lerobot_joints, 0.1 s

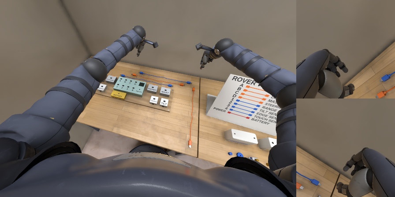R joints 72 44 -77 74 51 -60 48, 695 -310 964, 0 0 -100, 98 -19 0, 17, tips 15 24 124, 15 69 125, 6 43 75, -10 40 66, -22 39 59. L joints 73 5 -62 38 30 -62 19, 779 124 971, 6 30 -95, -98 19 0, 17, tips 15 -24 124, 15 -69 125, 6 -44 74, -10 -40 66, -22 -39 60. Torso joints 751. Base. Camera 118 5 1447, 51 4 -86, 8 -100 0
{"right_j1.pos": 72.3, "right_j2.pos": 43.9, "right_j3.pos": -76.9, "right_j4.pos": 74.4, "right_j5.pos": 51.0, "right_j6.pos": -60.4, "right_j7.pos": 48.3, "right_grip.pos": 18, "right_thumb_x.pos": 15.3, "right_thumb_y.pos": 24.2, "right_thumb_z.pos": 124.1, "right_index_x.pos": 15.5, "right_index_y.pos": 68.7, "right_index_z.pos": 125.2, "right_middle_x.pos": 6.2, "right_middle_y.pos": 43.4, "right_middle_z.pos": 74.7, "right_ring_x.pos": -9.8, "right_ring_y.pos": 40.3, "right_ring_z.pos": 66.0, "right_little_x.pos": -21.6, "right_little_y.pos": 39.0, "right_little_z.pos": 59.5, "left_j1.pos": 72.7, "left_j2.pos": 4.6, "left_j3.pos": -62.3, "left_j4.pos": 38.3, "left_j5.pos": 30.5, "left_j6.pos": -61.9, "left_j7.pos": 18.9, "left_grip.pos": 18, "left_thumb_x.pos": 14.7, "left_thumb_y.pos": -24.3, "left_thumb_z.pos": 124.1, "left_index_x.pos": 15.4, "left_index_y.pos": -69.3, "left_index_z.pos": 125.4, "left_middle_x.pos": 6.3, "left_middle_y.pos": -43.7, "left_middle_z.pos": 74.1, "left_ring_x.pos": -9.8, "left_ring_y.pos": -40.1, "left_ring_z.pos": 66.2, "left_little_x.pos": -21.7, "left_little_y.pos": -39.4, "left_little_z.pos": 59.8, "t1.pos": 751.3, "forward.pos": 0.0, "left.pos": 0.0, "turn_left.pos": 0.0}

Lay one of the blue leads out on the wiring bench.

{"right_j1.pos": 72.2, "right_j2.pos": 43.8, "right_j3.pos": -76.9, "right_j4.pos": 74.3, "right_j5.pos": 51.0, "right_j6.pos": -60.3, "right_j7.pos": 48.2, "right_grip.pos": 18, "right_thumb_x.pos": 15.4, "right_thumb_y.pos": 24.0, "right_thumb_z.pos": 124.1, "right_index_x.pos": 15.4, "right_index_y.pos": 69.1, "right_index_z.pos": 125.4, "right_middle_x.pos": 6.2, "right_middle_y.pos": 43.3, "right_middle_z.pos": 74.7, "right_ring_x.pos": -9.9, "right_ring_y.pos": 40.3, "right_ring_z.pos": 66.1, "right_little_x.pos": -21.4, "right_little_y.pos": 39.1, "right_little_z.pos": 59.5, "left_j1.pos": 72.7, "left_j2.pos": 4.6, "left_j3.pos": -62.3, "left_j4.pos": 38.1, "left_j5.pos": 30.5, "left_j6.pos": -61.7, "left_j7.pos": 18.9, "left_grip.pos": 18, "left_thumb_x.pos": 14.8, "left_thumb_y.pos": -24.2, "left_thumb_z.pos": 124.2, "left_index_x.pos": 15.3, "left_index_y.pos": -69.6, "left_index_z.pos": 125.5, "left_middle_x.pos": 6.2, "left_middle_y.pos": -43.7, "left_middle_z.pos": 73.5, "left_ring_x.pos": -9.8, "left_ring_y.pos": -40.1, "left_ring_z.pos": 66.3, "left_little_x.pos": -20.8, "left_little_y.pos": -38.9, "left_little_z.pos": 59.6, "t1.pos": 751.3, "forward.pos": 0.0, "left.pos": 0.0, "turn_left.pos": 0.0}
